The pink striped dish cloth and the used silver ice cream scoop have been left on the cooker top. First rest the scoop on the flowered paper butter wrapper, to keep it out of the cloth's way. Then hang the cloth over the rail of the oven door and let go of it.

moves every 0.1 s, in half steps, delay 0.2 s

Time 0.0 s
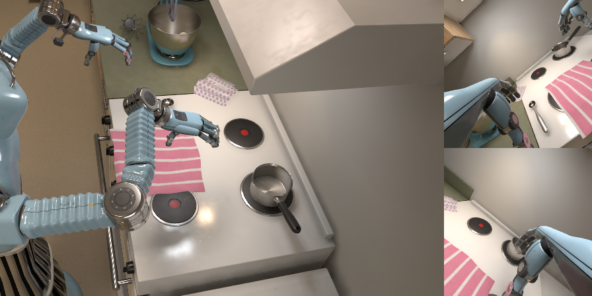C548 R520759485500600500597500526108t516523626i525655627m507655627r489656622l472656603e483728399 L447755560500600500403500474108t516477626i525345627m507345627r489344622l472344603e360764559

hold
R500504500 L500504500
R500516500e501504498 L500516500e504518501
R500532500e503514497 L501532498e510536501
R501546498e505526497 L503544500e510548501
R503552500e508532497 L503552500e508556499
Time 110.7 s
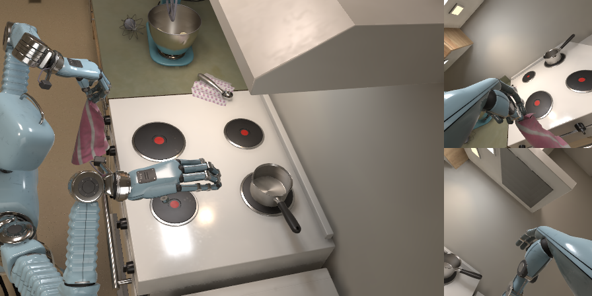C548 R518720412551585513582447523108t516523626i525655627m507655627r489656622l472656603e462750338 L444748508496600498411495455000t514416625i525409628m506406628r489410623l472407607e381737550

hold
hold
hold
hold
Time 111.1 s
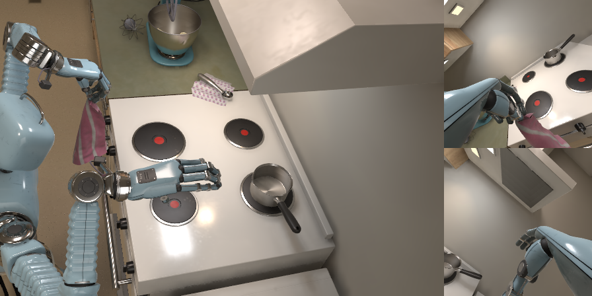C548 R518720412551585513582447523108t516523626i525655627m507655627r489656622l472656603e462750338 L444748508496600498411495455000t514416625i525409628m506406628r489410623l472407607e381737550

hold
hold
hold
hold
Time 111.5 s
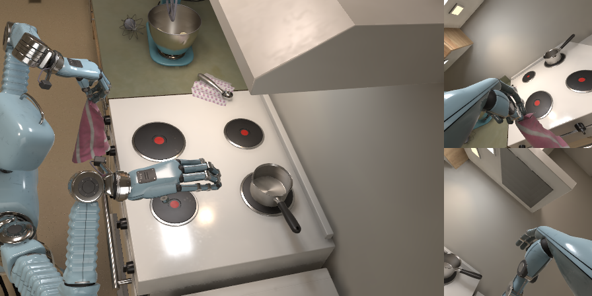C548 R518720412551585513582447523108t516523626i525655627m507655627r489656622l472656603e462750338 L444748508496600498411495455000t514416625i525409628m506406628r489410623l472407607e381737550

hold
hold
hold
hold
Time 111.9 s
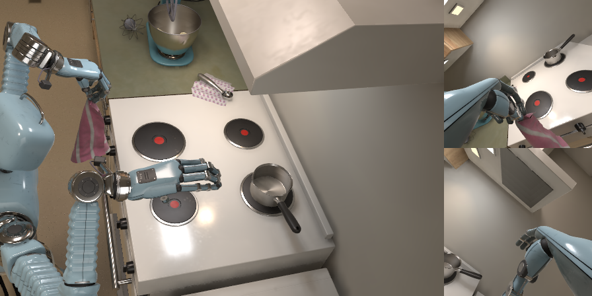C548 R518720412551585513582447523108t516523626i525655627m507655627r489656622l472656603e462750338 L444748508496600498411495455000t514416625i525409628m506406628r489410623l472407607e381737550

hold
hold
hold
hold
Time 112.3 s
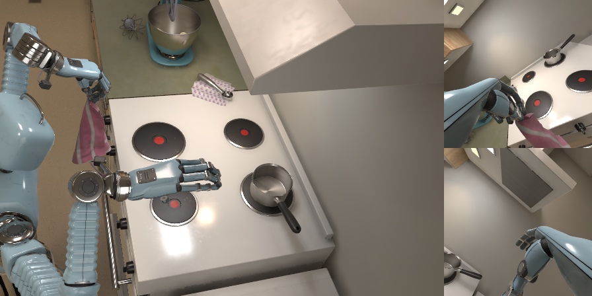C548 R518720412551585513582447523108t516523626i525655627m507655627r489656622l472656603e462750338 L444748508496600498411495455000t514416625i525409628m506406628r489410623l472407607e381737550

hold
hold
hold
hold
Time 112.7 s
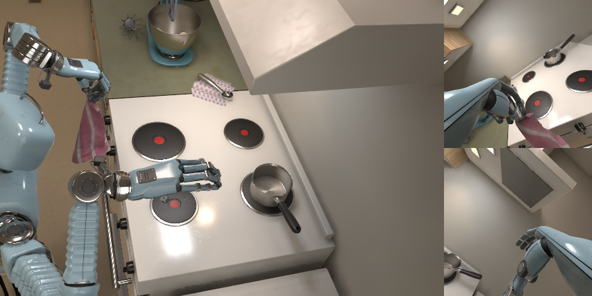C548 R518720412551585513582447523108t516523626i525655627m507655627r489656622l472656603e462750338 L444748508496600498411495455000t514416625i525409628m506406628r489410623l472407607e381737550

hold
hold
hold
hold
hold
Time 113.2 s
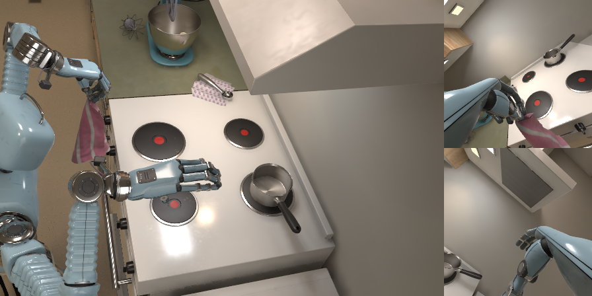C548 R518720412551585513582447523108t516523626i525655627m507655627r489656622l472656603e462750338 L444748508496600498411495455000t514416625i525409628m506406628r489410623l472407607e381737550

hold
hold
hold
hold
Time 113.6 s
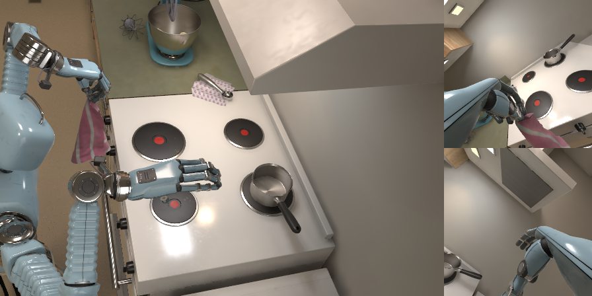C548 R518720412551585513582447523108t516523626i525655627m507655627r489656622l472656603e462750338 L444748508496600498411495455000t514416625i525409628m506406628r489410623l472407607e381737550

hold
hold
hold
hold
L488506495
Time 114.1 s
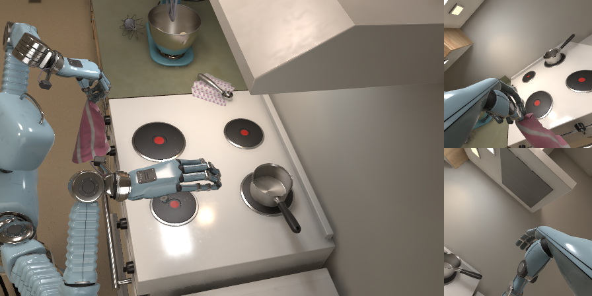C548 R518720412551585513582447523108t516523626i525655627m507655627r489656622l472656603e462750338 L444748508496600498411495455000t514416625i525409628m506406628r489410623l472407607e381737550

L481516491
L479524490
L484528491
L492530493
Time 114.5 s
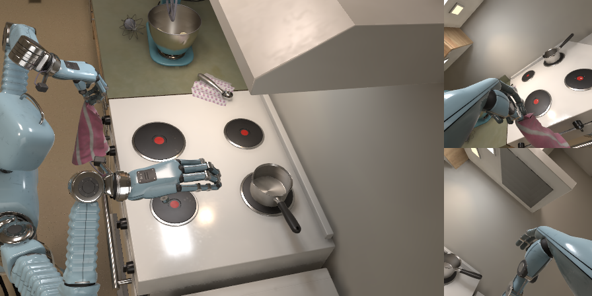C548 R518720412551585513582447523108t516523626i525655627m507655627r489656622l472656603e462750338 L442750506496600498411495455000t514416625i525409628m506406628r489410623l472407607e380737551

L501532498
L509530502
L516526506
L525516508
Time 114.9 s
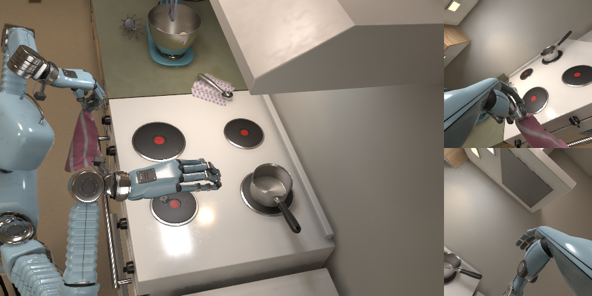C548 R518720412551585513582447523108t516523626i525655627m507655627r489656622l472656603e462750338 L441758506496600498411495455000t514416625i525409628m506406628r489410623l472407607e379740552

L530506508
L533500507
L533500510
L533500510
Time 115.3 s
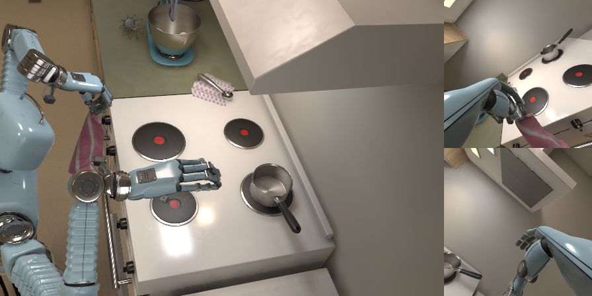C548 R518720412551585513582447523108t516523626i525655627m507655627r489656622l472656603e462750338 L446760507495600498411495455000t514416625i525409628m506406628r489410623l472407607e379740553

L532500509
L533500507
L535502509
L533502510
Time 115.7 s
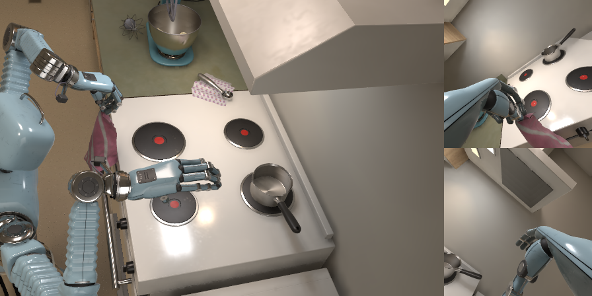C548 R518720412551585513582447523108t516523626i525655627m507655627r489656622l472656603e462750338 L454760509495600497411495455000t514416625i525409628m506406628r489410623l472407607e381739552

L532504509e516500500
L532506509e517500499
L532506509e514500499
L532508509
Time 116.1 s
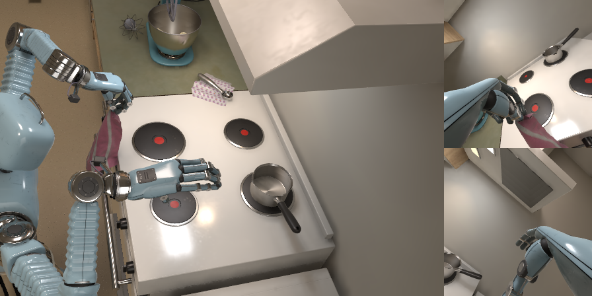C548 R518720412551585513582447523108t516523626i525655627m507655627r489656622l472656603e462750338 L461761511495600498411494455000t514416625i525409628m506406628r489410623l472407607e384738552

L532508509
L532508509
L530508508
L528508508
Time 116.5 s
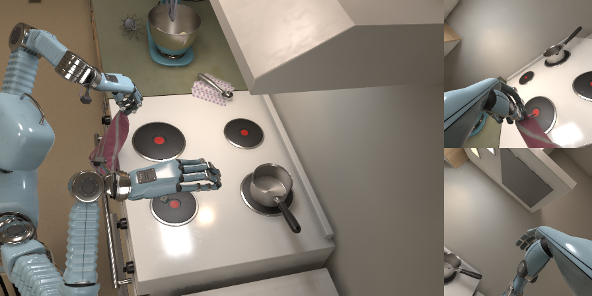C548 R518720412551585513582447523108t516523626i525655627m507655627r489656622l472656603e462750339 L470763513495600498411495455000t514416625i525409628m506406628r489410623l472407607e388738551

L523508507
L513504503
hold
hold
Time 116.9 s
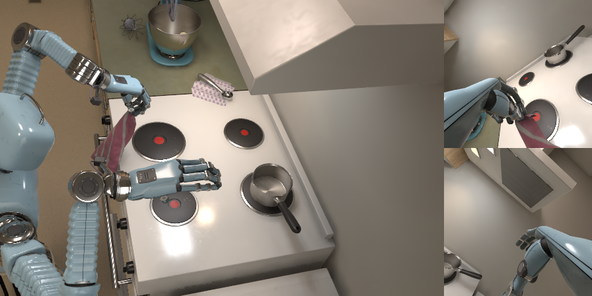C548 R518720412551585513582447523108t516523626i525655627m507655627r489656622l472656603e462750339 L474765515495600498411495455000t514416625i525409628m506406628r489410623l472407607e390737551

hold
hold
hold
hold
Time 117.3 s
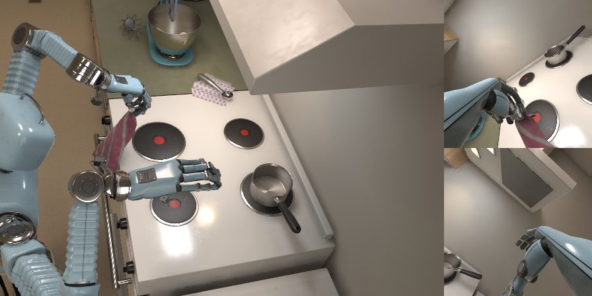C548 R518720412551585513582447523108t516523626i525655627m507655627r489656622l472656603e462750339 L475765515496600498411495455000t514416625i525409628m506406628r489410623l472407607e390737551

hold
hold
hold
hold
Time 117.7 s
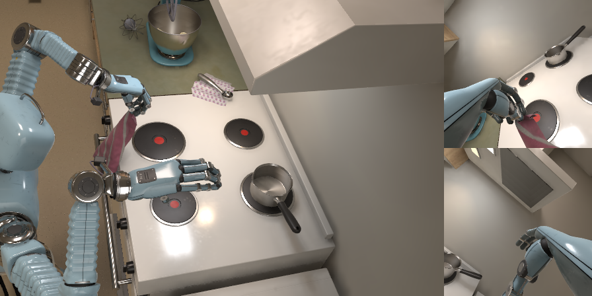C548 R518720412551585513582447523108t516523626i525655627m507655627r489656622l472656603e462750339 L474765515496600498411495455000t514416625i525409628m506406628r489410623l472407607e390737551

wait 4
L488496495
L475494489
L468492485
L465492486
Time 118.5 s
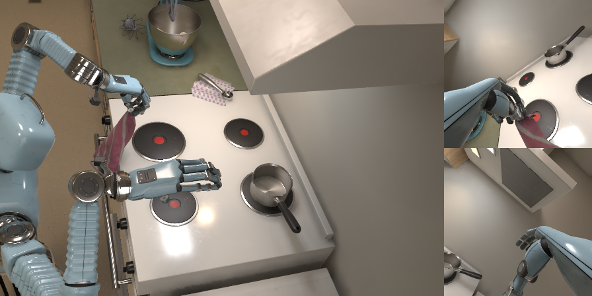C548 R518720412551585513582447523108t516523626i525655627m507655627r489656622l472656603e462750339 L473764514496600498411495455000t514416625i525409628m506406628r489410623l472407607e390737551

L465492486
L465494486
L465492486
L466492484
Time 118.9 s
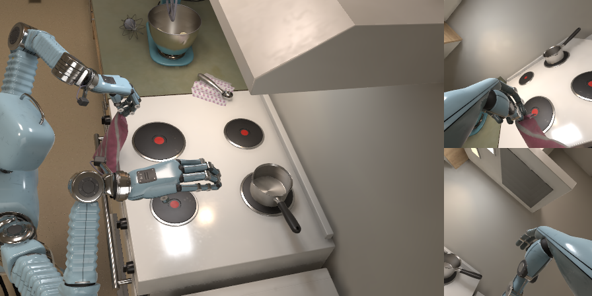C548 R518720412551585513582447523108t516523626i525655627m507655627r489656622l472656603e462750339 L465763511496600498411496455000t514416625i525409628m506406628r489410623l472407607e387738551

L470492482
L476494479
L487496475
L498500477
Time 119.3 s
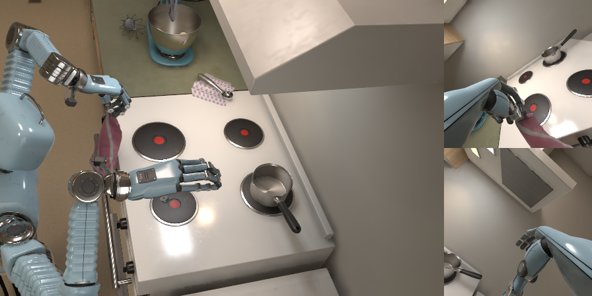C548 R518720412551585513582447523108t516523626i525655627m507655627r489656622l472656603e462750339 L459761507496600498411495455000t514416625i525409628m506406628r489410623l472407607e385737551

L512504486
L521506497
L526508504e517500499
L526508507e516502500
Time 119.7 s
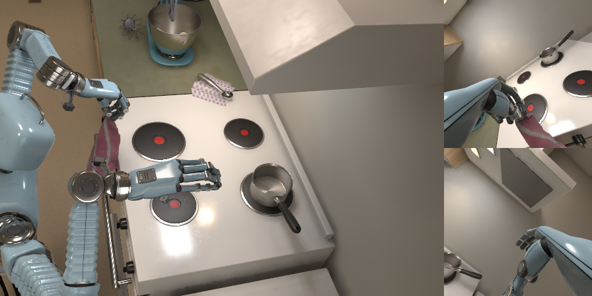C548 R518720412551585513582447523108t516523626i525655627m507655627r489656622l472656603e462750339 L460762504496600498411495455000t514416625i525409628m506406628r489410623l472407607e387734549

L528508508e513502500
L528508508
L526510507
L526510507
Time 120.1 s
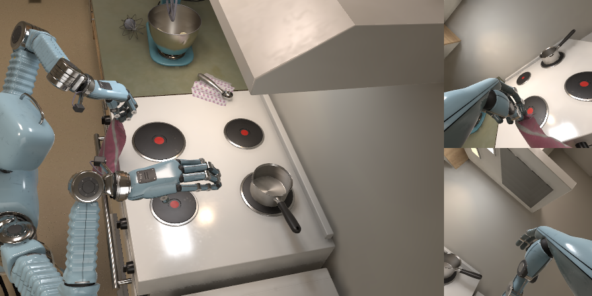C548 R518720412551585513582447523108t516523626i525655627m507655627r489656622l472656603e462750338 L465763505495600498411495455000t514416625i525409628m506406628r489410623l472407607e390735549

L526510507
L525510508
L526510507
L526510507
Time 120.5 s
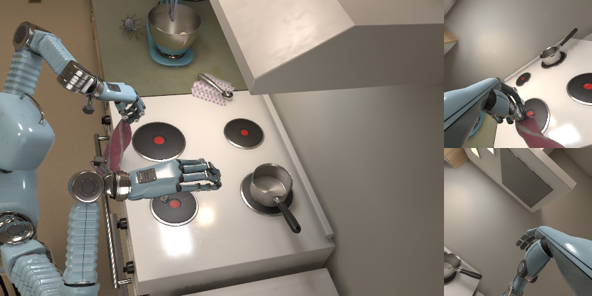C548 R518720412551585513582447523108t516523626i525655627m507655627r489656622l472656603e462750338 L471766507495600498411495455000t514416625i525409628m506406628r489410623l472407607e392735549

L523510507
L519508506
L510504504
hold
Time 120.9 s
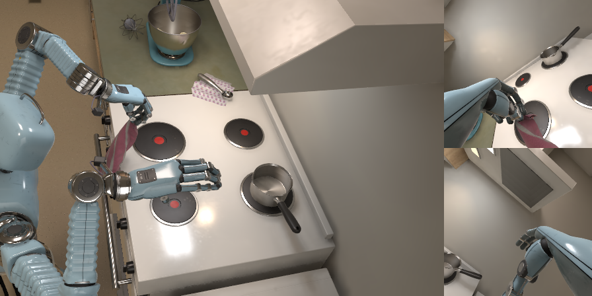C548 R518720412551585513582447523108t516523626i525655627m507655627r489656622l472656603e462750338 L477768508495600498411495455000t514416625i525409628m506406628r489410623l472407607e394735548

hold
hold
hold
L500500500
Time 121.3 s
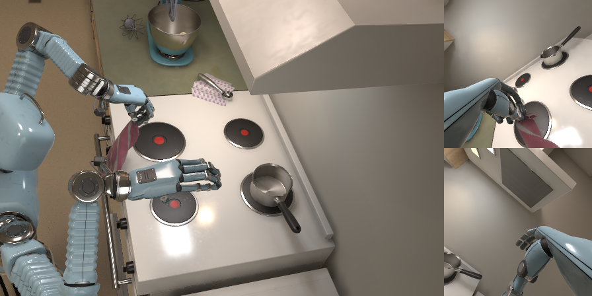C548 R518720412551585513582447523108t516523626i525655627m507655627r489656622l472656603e462750338 L477768508496600498411495455000t514416625i525409628m506406628r489410623l472407607e395735548

hold
hold
hold
hold
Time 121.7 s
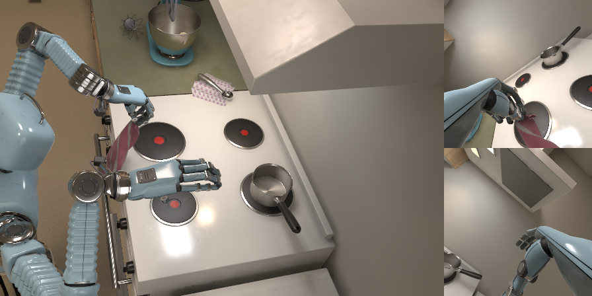C548 R518720412551585513582447523108t516523626i525655627m507655627r489656622l472656603e462750338 L478768508496600498411495455000t514416625i525409628m506406628r489410623l472407607e395735548

hold
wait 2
L486494498
L474490496
L467490495
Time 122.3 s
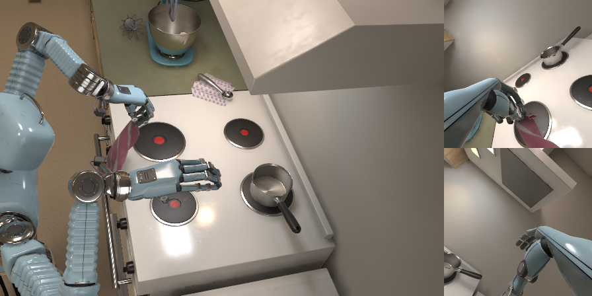C548 R518720412551585513582447523108t516523626i525655627m507655627r489656622l472656603e462750338 L478768508496600498411495455000t514416625i525409628m506406628r489410623l472407607e395735548

L464490496
L464490496
L466490497
L466492497
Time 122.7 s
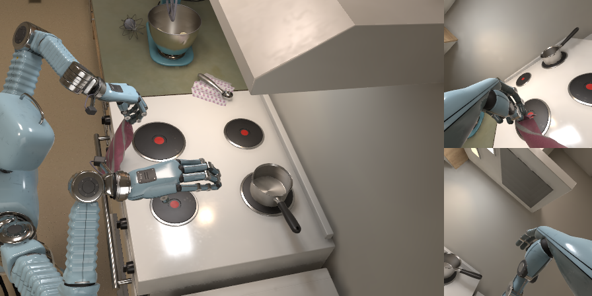C548 R518720412551585513582447523108t516523626i525655627m507655627r489656622l472656603e462750338 L471767507496600498411495455000t514416625i525409628m506406628r489410623l472407607e391735549

L469492497
L469494497
L470498498
L470500501
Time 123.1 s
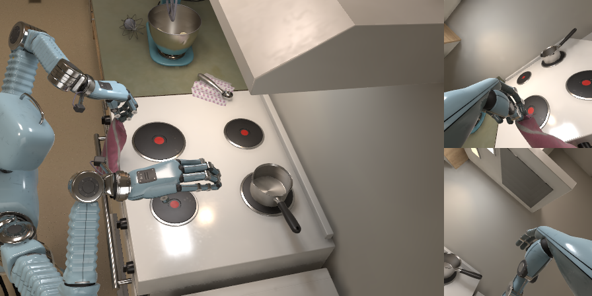C548 R518720412551585513582447523108t516523626i525655627m507655627r489656622l472656603e462750338 L464765507496600498411495455000t514416625i525409628m506406628r489410623l472407607e387736550

L475502502
L487508502
L502514504
L515514505
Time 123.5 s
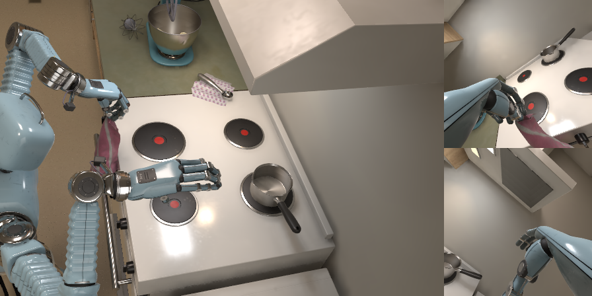C548 R518720412551585513582447523108t516523626i525655627m507655627r489656622l472656603e462750338 L458765507496600498411495455000t514416625i525409628m506406628r489410623l472407607e384738551

L522510505
L529506506
L530504508
L529504509e517502499
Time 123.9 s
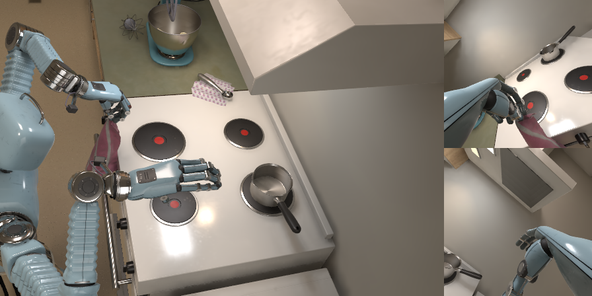C548 R518720412551585513582447523108t516523626i525655627m507655627r489656622l472656603e462750338 L461768508495600498411495455000t514416625i525409628m506406628r489410623l472407607e385738552

L529504509
L530504508
L529504506
L528504508
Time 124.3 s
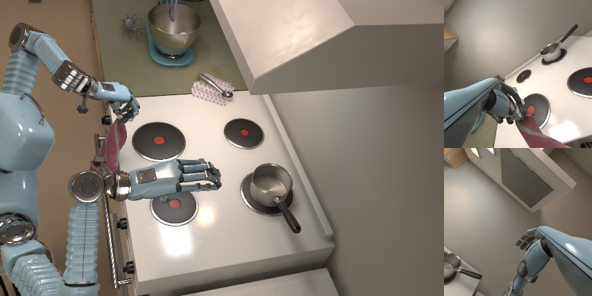C548 R518720412551585513582447523108t516523626i525655627m507655627r489656622l472656603e462750339 L467769510495600498411495455000t514416625i525409628m506406628r489410623l472407607e388738551

L529504509
L528504508
L523504507
L513502503
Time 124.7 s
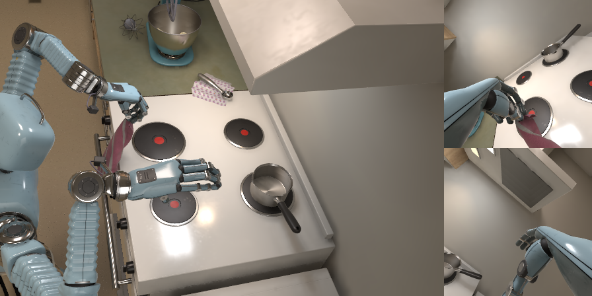C548 R518720412551585513582447523108t516523626i525655627m507655627r489656622l472656603e462750339 L473769511495600498411495455000t514416625i525409628m506406628r489410623l472407607e391737550

hold
hold
hold
hold
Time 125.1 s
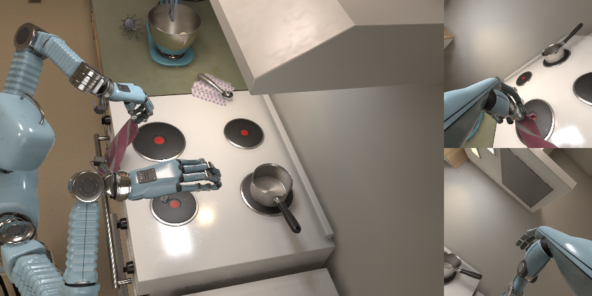C548 R518720412551585513582447523108t516523626i525655627m507655627r489656622l472656603e462750339 L477770512495600498411495455000t514416625i525409628m506406628r489410623l472407607e392737550

hold
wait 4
L507498495
L513496491
L516494490
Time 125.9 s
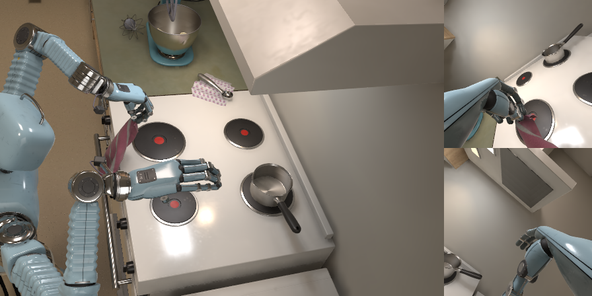C548 R518720412551585513582447523108t516523626i525655627m507655627r489656622l472656603e462750339 L477770512496600498411495455000t514416625i525409628m506406628r489410623l472407607e392737550

L516496490
L512502492
L508510494
L501516496
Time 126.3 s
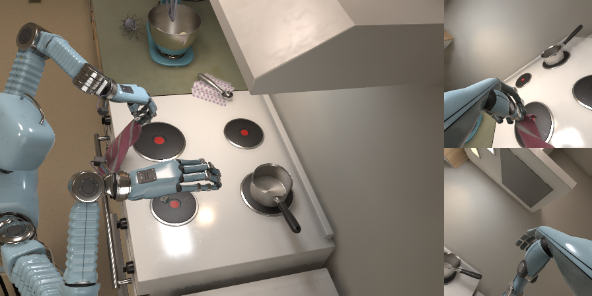C548 R518720412551585513582447523108t516523626i525655627m507655627r489656622l472656603e462750339 L480769510495600498411495455000t514416625i525409628m506406628r489410623l472407607e396735548

L496520499
L490520499500502500500
L489520498
L489522498500502500500
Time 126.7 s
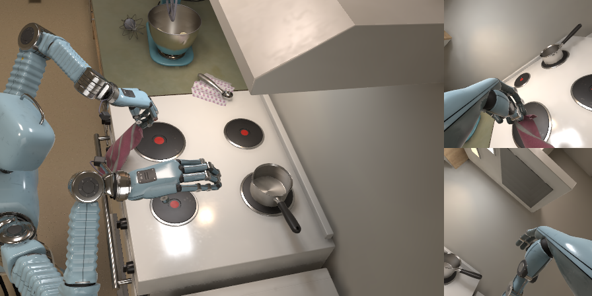C548 R518720412551585513582447523108t516523626i525655627m507655627r489656622l472656603e462750339 L480773509496600498411495455000t514416625i525409628m506406628r489410623l472407607e396736548

L489522498500504500500
L489520498
L490516499
L494508500
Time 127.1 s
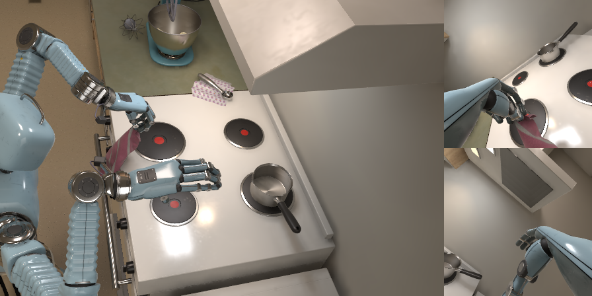C548 R518720412551585513582447523108t516523626i525655627m507655627r489656622l472656603e462750339 L478777509496600498410495457000t514416625i525409628m506406628r489410623l472407607e394737550

hold
hold
hold
hold
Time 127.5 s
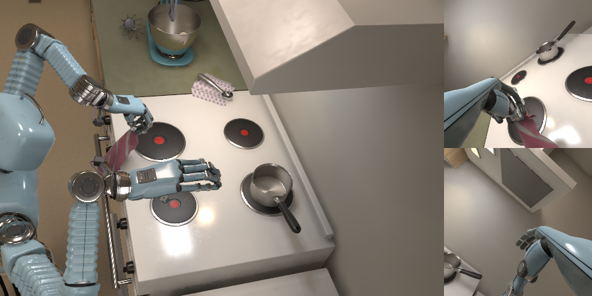C548 R518720412551585513582447523108t516523626i525655627m507655627r489656622l472656603e462750339 L477780509495600498410495457000t514416625i525409628m506406628r489410623l472407607e393738550

hold
L493506499500506500500
L487514497500510500500
L484518500500510500500
L484518500500510500500
L484516497500510500500
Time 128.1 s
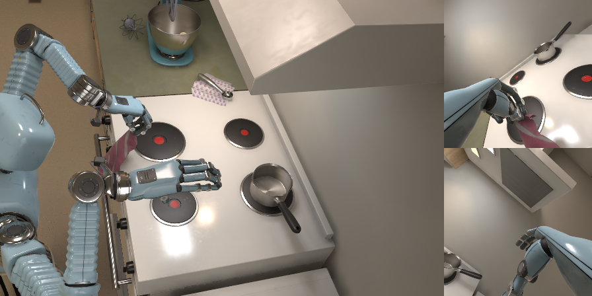C548 R518720412551585513582447523108t516523626i525655627m507655627r489656622l472656603e462750339 L476781508495600498408495461000t514416625i525409628m506406628r489410623l472407607e391739551

L484516497499510502500
L484516500499512502500
L486516498500512500500
L486516498500510500500
